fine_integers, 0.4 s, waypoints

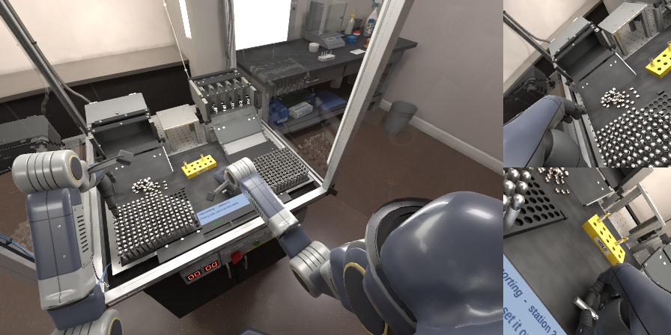R 594 -207 -3, 4 -17 -99, 97 24 0, 0, tips 18 35 106, 19 55 108, 6 45 65, -9 41 58, -21 41 53. L 582 114 190, 0 0 -100, -100 0 0, 96, tips 15 12 123, 21 -106 124, 4 -106 125, -13 -107 122, -28 -104 102. Camera 104 -39 658, 60 -33 -73, -48 -88 0
59378,-20676,-256,18468,23667,-1633,0,1755,3515,10621,1869,5491,10791,644,4450,6525,-947,4091,5800,-2139,4051,5262,58160,11363,18991,22203,-22213,-33,9600,1501,1198,12309,2112,-10566,12424,401,-10619,12530,-1257,-10691,12154,-2817,-10436,10223

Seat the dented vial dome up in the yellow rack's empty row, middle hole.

59388,-20762,426,18468,23665,-1637,0,1800,3848,10449,1960,5247,10577,643,4467,6502,-1047,4191,5700,-2113,4064,5232,58172,11368,18980,22206,-22216,-21,9600,1501,1198,12309,2112,-10566,12424,401,-10619,12530,-1257,-10691,12154,-2817,-10436,10223
